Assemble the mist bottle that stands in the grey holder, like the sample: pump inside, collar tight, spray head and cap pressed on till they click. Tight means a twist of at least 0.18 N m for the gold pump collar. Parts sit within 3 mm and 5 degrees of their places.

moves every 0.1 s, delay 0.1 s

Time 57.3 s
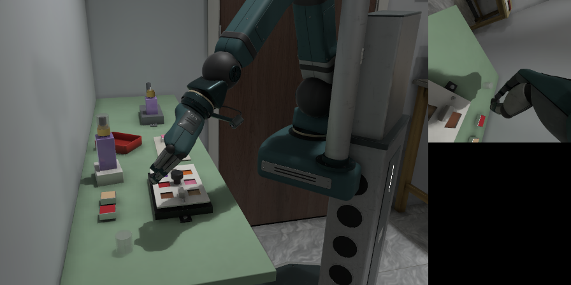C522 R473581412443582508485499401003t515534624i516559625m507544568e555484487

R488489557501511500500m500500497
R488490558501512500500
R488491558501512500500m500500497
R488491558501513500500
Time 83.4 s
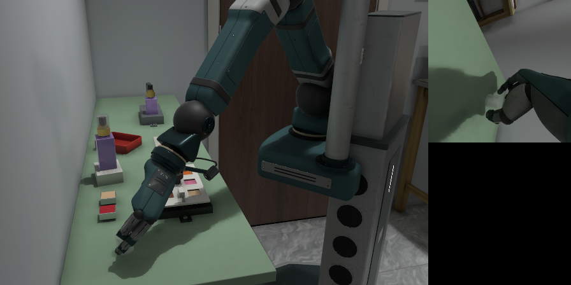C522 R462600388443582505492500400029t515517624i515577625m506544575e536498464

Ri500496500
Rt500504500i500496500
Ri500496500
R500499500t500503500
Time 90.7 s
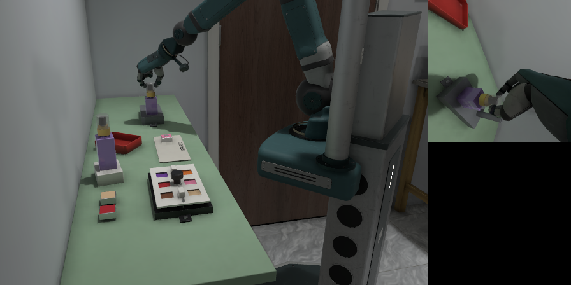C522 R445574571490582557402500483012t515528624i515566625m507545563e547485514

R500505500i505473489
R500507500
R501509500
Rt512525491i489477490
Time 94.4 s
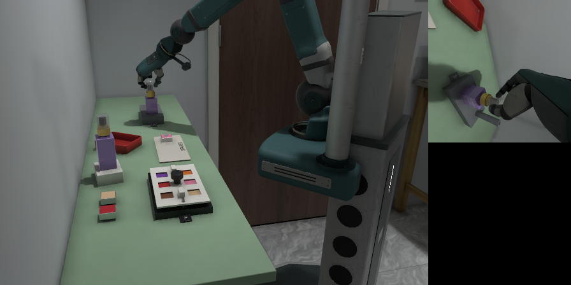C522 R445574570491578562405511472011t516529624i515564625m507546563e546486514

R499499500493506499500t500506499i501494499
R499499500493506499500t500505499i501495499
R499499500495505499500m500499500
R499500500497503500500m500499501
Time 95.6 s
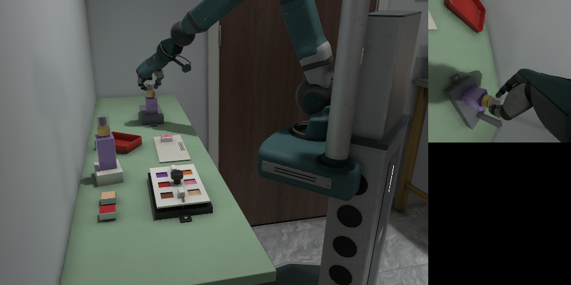C522 R445575569490578562405511471011t515529624i515564625m507545563e546486514

Rt501506498i501494498
Rt501505499
Rt500504499i500496499
R500500500501499500500t500501500i500499500
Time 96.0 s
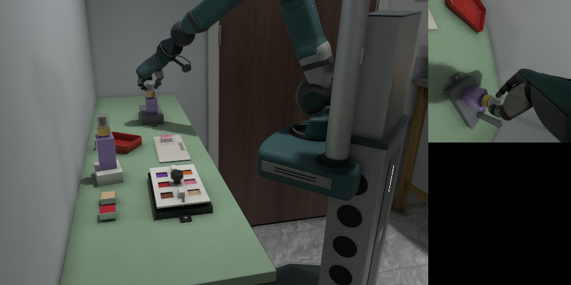C522 R445575569490578562405511471011t516528624i516564625m507545564e546486514

Rt500499500i500501500
Rt500497500i500503500
R500500501499501500500t500495500i500505500
R500499501499502501500t500487500i500513500m500499505
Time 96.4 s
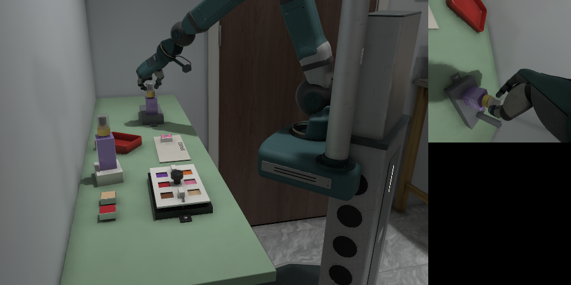C522 R445575569490578562405512470014t516527624i515566625m507545564e546486514

R500499501498502502500t500490500m500499507
R500499502498503502500i500508500m500499507
R500499502498503502500i500502500m500500506
R499499502498503502500
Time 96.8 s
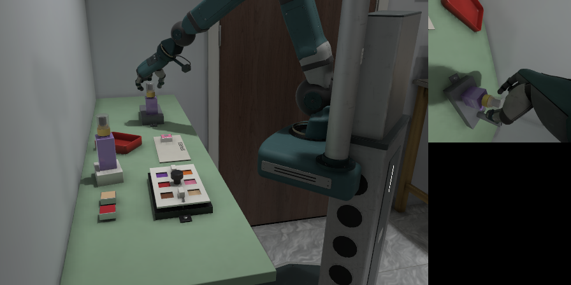C522 R445575570490579561404509473030t515516624i515578625m507543570e546486514

R500499502498503503500
R500499502498503503500
R500499502498503502500m499500501
R500499502498503502500
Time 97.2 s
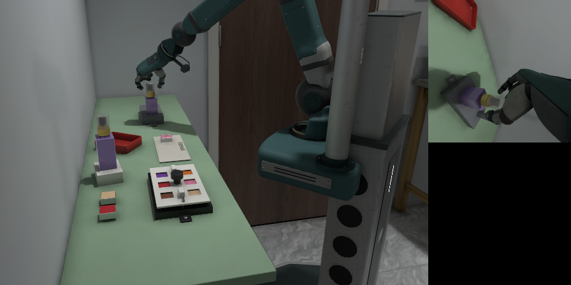C522 R445575570490580559403505477031t515515624i515578625m507544573e546486514

R500499503498503503500m500500501
R500499502498503503500
R500499502498502502500
R500500501499501501500
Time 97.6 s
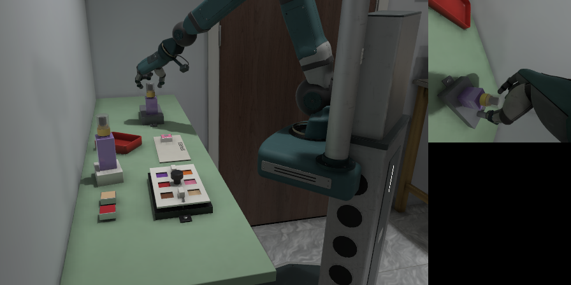C522 R445574571490582557402501482031t515515624i515578625m506543574e546486515

hold
hold
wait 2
R500500500501499499500t500505500i500495500
hold
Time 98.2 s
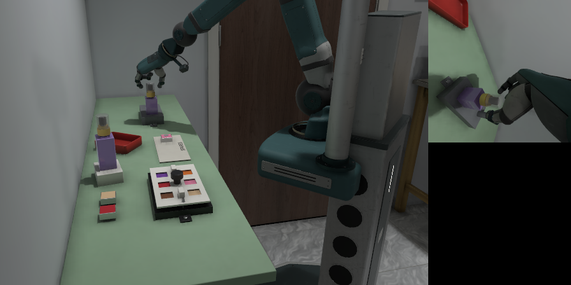C522 R445574571490582557402500483031t515515624i515578625m506543574e546486515

R500500500500500500500
R500500500499501501500t500504500i500496500
Ri500496500
Rt500503500
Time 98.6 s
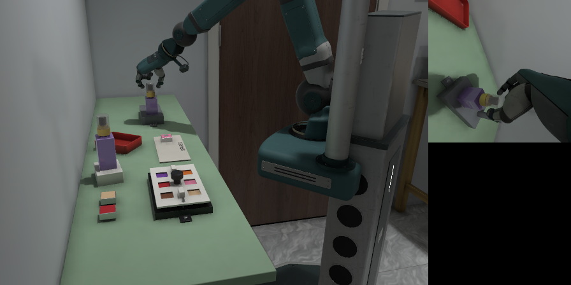C522 R445574571490582557402500482023t516520624i515573625m506543574e546486515

R500501500t500503500i500496500
Rt500504500i500496500
R500503500i500496500
R501504501t500504500i500496500
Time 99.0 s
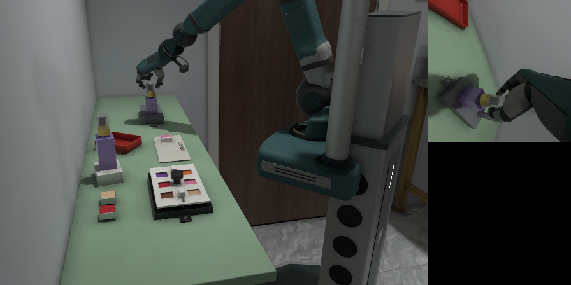C522 R445575571490582556402500483017t516524624i515568625m507543574e546486515

R501505501t499500500i499500500
R500505500t500509498i501490498m500500498
R500504500t501519494i503480493m500500497
R500503500t503527491i505473490m500500497
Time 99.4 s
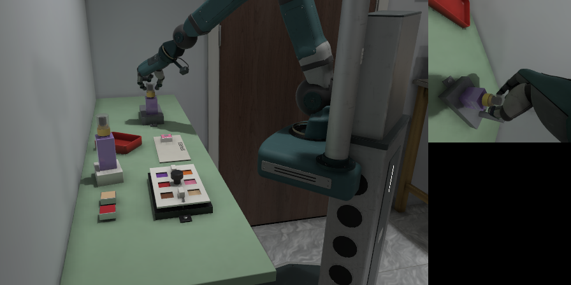C522 R445576571490582557401500483015t515526624i515567625m507543574e545486515

Rm500500497
Rt504527491i504474490m500500497
Rm500500497
Rt506526491i498474489m500500497
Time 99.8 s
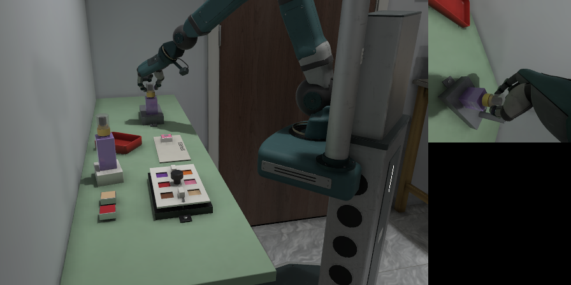C522 R445576572489582557401499483011t513528624i522565625m507544570e545486515

Rt508525491i493474489m500500497
Rt510525491m500500497
hold
Rt512526490i491474488m500500497
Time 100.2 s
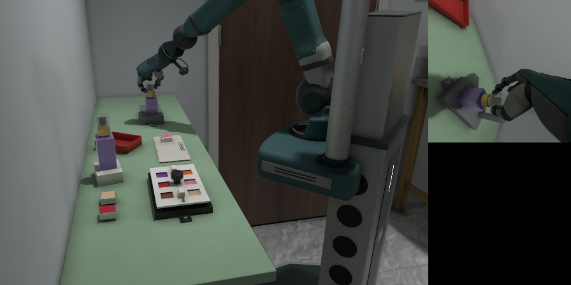C522 R444576572489582557401499483008t511530623i530562625m507544566e545486515

R502506500t514526490i489474487
hold
Rt512528489i501476490m500501499
Rt508529489i504478492
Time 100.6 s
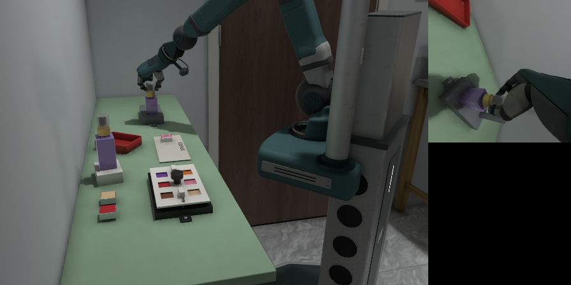C522 R445577571489582557401499483012t517526624i515563625m507544564e545486515

hold
Rt504522493i503483494
R500501500500499499500t501507498i500493498
R499500500501499499500t500498500i500500499
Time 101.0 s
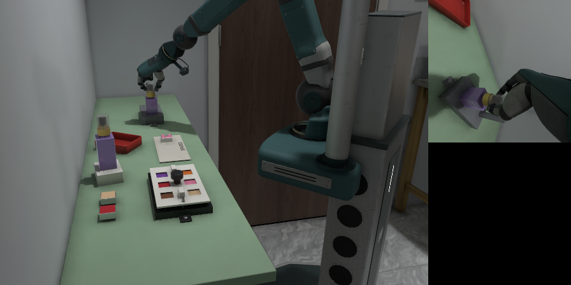C522 R445576572490582557402500483012t519528624i515565625m507545563e545486515

R499499500500500500500t500496500i500502499
R500499500t500494500i500504500
R500494500499501501500t498487500i500513500m500499505
R500490500498502500500t497489500i500512501m500498507
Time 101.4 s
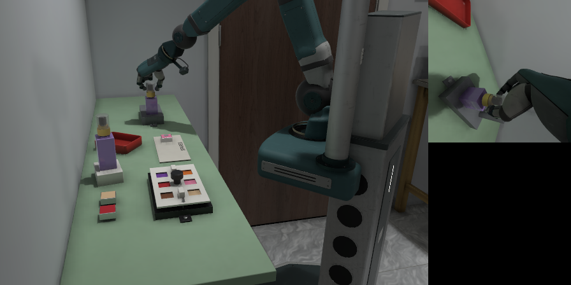C522 R445576571490582557402500482017t519524624i515567624m507545563e545486515

R500488501495504499500t497494500i500508500m500498508
R499490502492507499500m500500506
R498491502489510499500m500501504
R498492502487512499500
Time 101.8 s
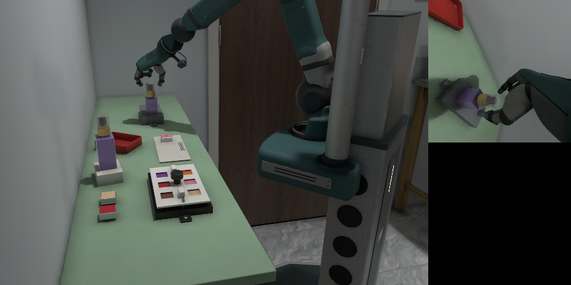C522 R445572572494585552401500488031t516514624i515579625m507542571e546486515

R499493502487513500500t499501500m500500502
R499494503487514501500
R500495503487515501500
R500496503487515501500
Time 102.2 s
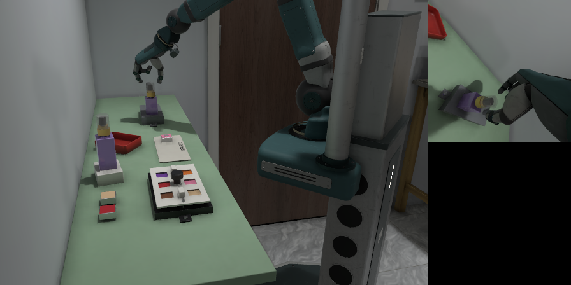C522 R444569572502594535400499506031t515515624i515579625m507543574e545486516

R500495502488515502500
R500495502489515503500
R500496502490514503500
R500497502491513503500
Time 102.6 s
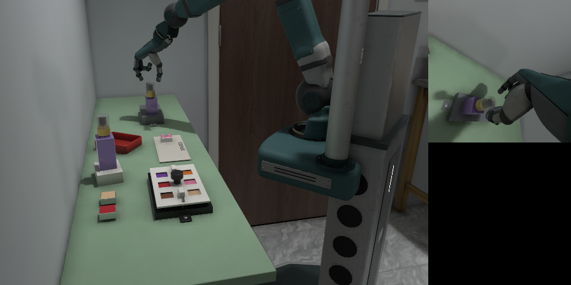C522 R444568572505598517404500528031t515515624i515579625m507543574e544487517

R500497502494510503500
R501498501496506502500
hold
hold
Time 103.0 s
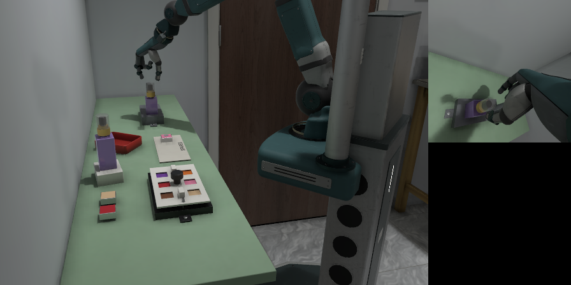C522 R444567572503600507409500542031t515515624i515579625m507543574e544487518

R500500500500500500500
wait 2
R500500500501499500500t500505500i500495500
R500500500501498499500
R500500500500499499500
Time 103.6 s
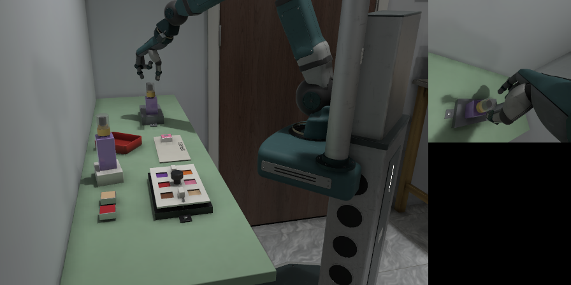C522 R444567572503600507409500541028t515517624i515576625m507543574e544487518

R500501500499501500500t500504500i500496500
R500502501499502501500i500496500
R500504501t500503500
R500506500t500503500i500496500
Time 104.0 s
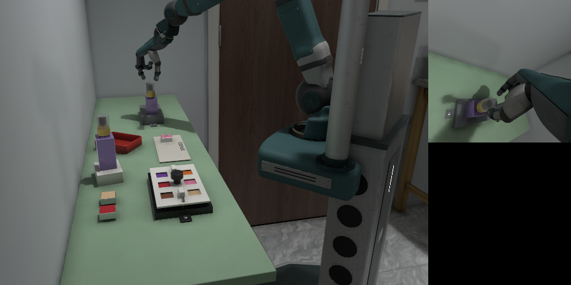C522 R444567572503600506409500542020t515522624i515571625m507543574e543487518

R500507500t500503500i500496500
R500507500t500504500
R500506500i500496500
R500506500t500504500i500496500
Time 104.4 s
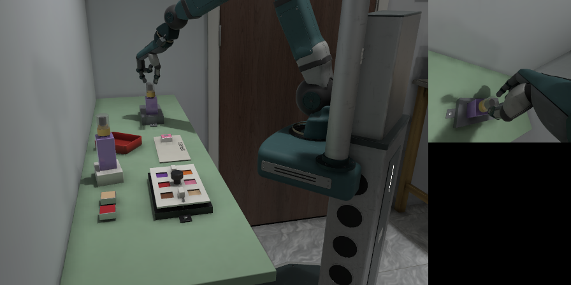C522 R444570572503600506409500542015t515525624i515568625m507543574e543487518

R500505500t500499500
R500504500t501511497i502490497m500500499
R500502500t502523493i504479493m500500497
Rt503533487i505471487
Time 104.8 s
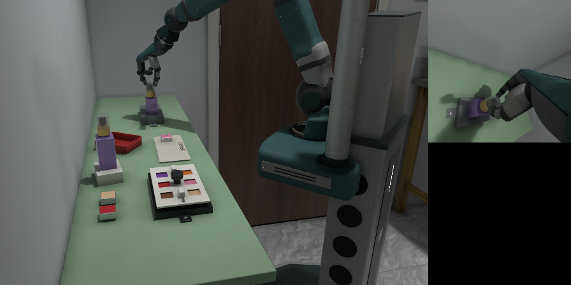C522 R444572572503600506409500542013t515526624i516565625m507543574e542488519

Rm500500497
Ri504470487m500500497
Rt505531488m500500497
Rm500500497
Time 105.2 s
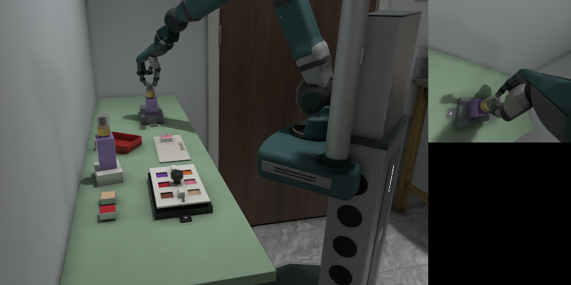C522 R444572572503600506409500542011t514528624i516565625m507543570e542488519

R500501500
R500502500m500500497
R501503500
R501505500m500500497
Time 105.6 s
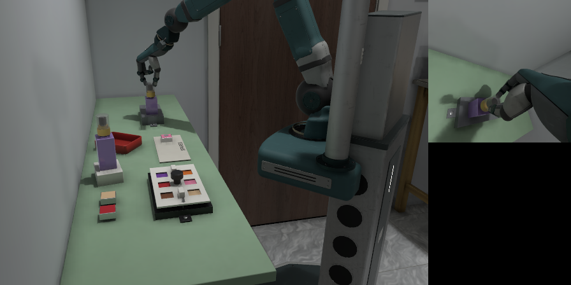C522 R444572572503600506409500542011t516528624i515565625m507543567e542488519

R501506500
R501508500
Rm500501498
R500508500
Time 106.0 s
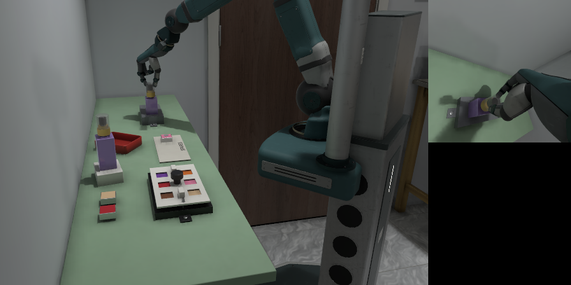C522 R445573572502600507409499542011t516528624i515565625m507543564e542488519

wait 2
R500505500t503529489i505472489m500501500
R500502500t503526490i505475490
R500499500t502524491i504477491
R501497500t502523493i502478492
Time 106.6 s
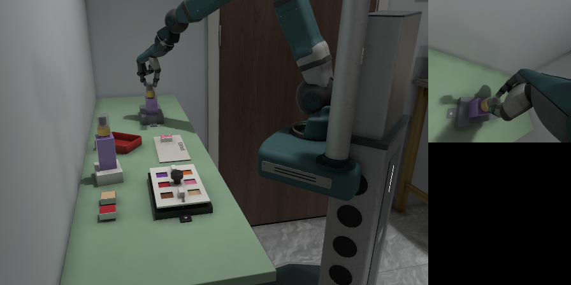C522 R445572572502600506409500542012t516528624i517565625m507545563e542488519

R500497499t501521493
R500497500i502479493
Rt502521493i502480493
Rt502520494
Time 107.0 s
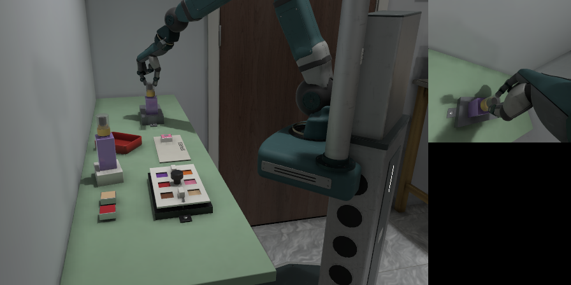C522 R445572572503600506409500542012t516528624i517565625m507545563e542488519

hold
Ri502480493
hold
Ri502481493
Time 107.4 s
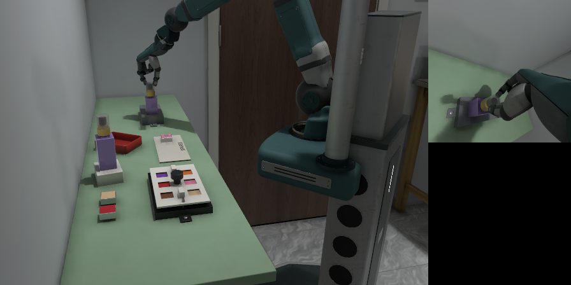C522 R445571572503600506409500542013t516528624i516565625m507545563e542488519

Rt501518495i502483495
R500501500501499500500t500508498i501492498
R500502500501498499500t500499500i500501500
R500502500t500497500i500503500
R500501500499501500500t500496500i500504500
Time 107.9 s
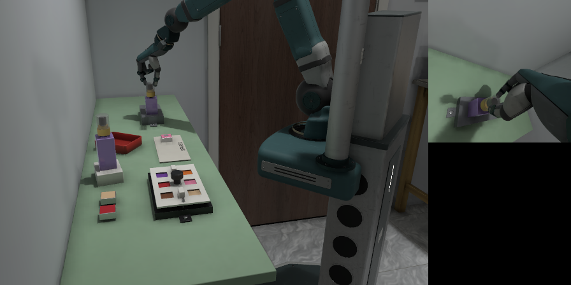C522 R445572572503600507409500541014t516527624i515566625m507545563e542488519

R501497500499502501500t500487500i501513500m500499504
R501491500t499483500i500517500m500498507
R502485499502498500500t499487500i500513500m499498507
R504481497504495499500m499500506
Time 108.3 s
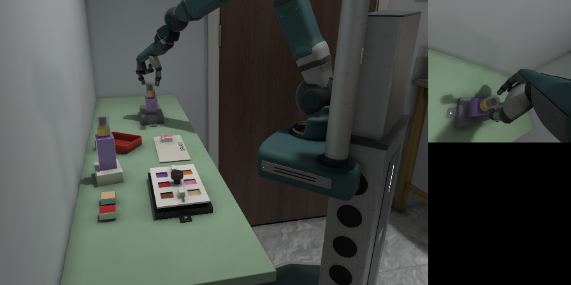C522 R445571572503600506409500542030t516516624i515578625m507544566e543487518

R507480495506492499500m499500505
R509481493509489499500
R511484492510487498500m500500502
R511486491511486498500
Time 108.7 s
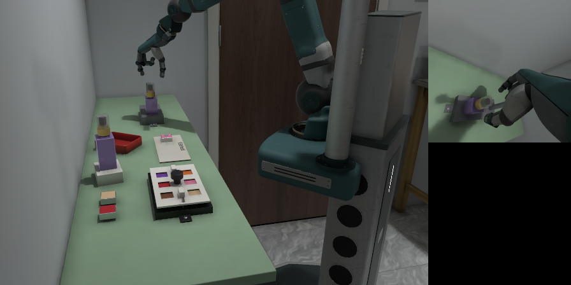C522 R447563571503599515405498532040t515509624i515584625m506543573e548485515

R512487491511486498500
R512487491511486498500
R512487492511487498500
R512487492512487498500
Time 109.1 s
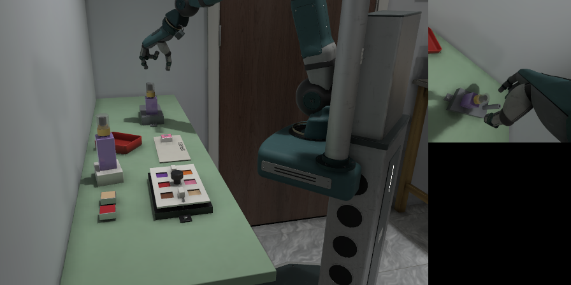C522 R452557568501595532401497512040t515509624i515584625m506543574e555483510

R512486492511488498500
R510485492510489498500
R507487494507492498500
R504488497505495499500
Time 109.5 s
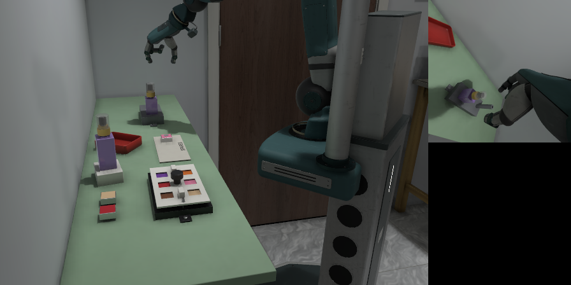C522 R457551565496589546400499494040t515509624i515584625m506543574e563482506

R502492499
hold
hold
hold
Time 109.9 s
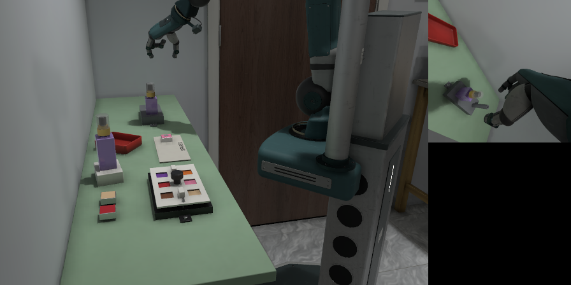C522 R458547564494587550401500489040t515509624i515584625m506543574e566481505

hold
hold
hold
hold
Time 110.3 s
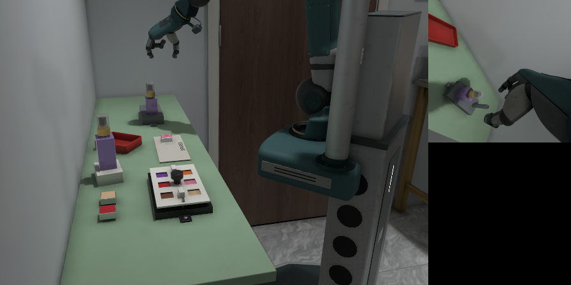C522 R458547564495587550401500490040t515509624i515584625m506543574e566481505

hold
hold
hold
hold
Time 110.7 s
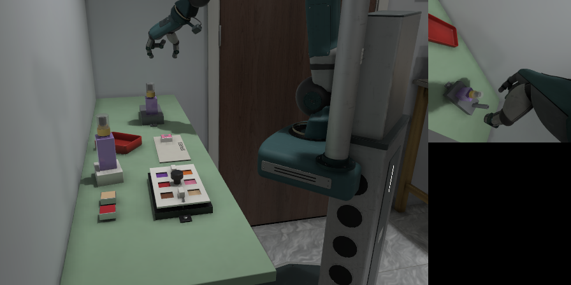C522 R458547564495587550401500490040t515509624i515584625m506543574e566481505

done
